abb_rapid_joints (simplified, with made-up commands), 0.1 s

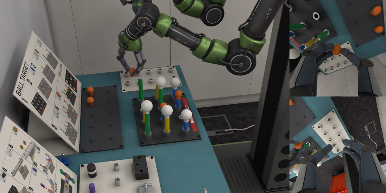R joints -7 11 122 34 -106 141, 497 -113 206, 0 0 -100, -45 -89 0, 26, tips 0 -22 146, 12 21 147, -12 21 147. L joints -17 12 107 11 -79 165, 557 53 132, 1 0 -100, 83 -56 1, 17, tips 0 17 144, 12 -17 146, -12 -18 146. Torso joints 697. Base. Camera 616 1215 843, -7 -81 -59, -99 12 -4
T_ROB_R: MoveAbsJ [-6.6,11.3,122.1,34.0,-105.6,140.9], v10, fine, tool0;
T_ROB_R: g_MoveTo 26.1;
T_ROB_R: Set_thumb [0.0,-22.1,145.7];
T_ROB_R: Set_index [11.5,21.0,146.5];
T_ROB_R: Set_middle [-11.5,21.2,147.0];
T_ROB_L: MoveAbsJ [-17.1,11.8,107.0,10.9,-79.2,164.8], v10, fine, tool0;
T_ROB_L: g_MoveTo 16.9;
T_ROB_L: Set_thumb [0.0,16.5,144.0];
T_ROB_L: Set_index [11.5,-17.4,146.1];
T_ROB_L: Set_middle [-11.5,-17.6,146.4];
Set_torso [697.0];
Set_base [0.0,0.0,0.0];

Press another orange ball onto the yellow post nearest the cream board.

T_ROB_R: MoveAbsJ [-6.6,11.3,122.1,34.0,-105.6,140.8], v10, fine, tool0;
T_ROB_R: Set_index [11.5,21.3,146.6];
T_ROB_R: Set_middle [-11.5,21.1,147.0];
T_ROB_L: MoveAbsJ [-15.7,5.2,119.0,11.6,-85.4,164.8], v500, fine, tool0;
T_ROB_L: g_MoveTo 2.3;
T_ROB_L: Set_thumb [0.0,-0.1,137.3];
T_ROB_L: Set_index [11.5,-3.9,141.5];
T_ROB_L: Set_middle [-11.5,-2.4,140.5];
Set_base [0.1,0.0,0.0];
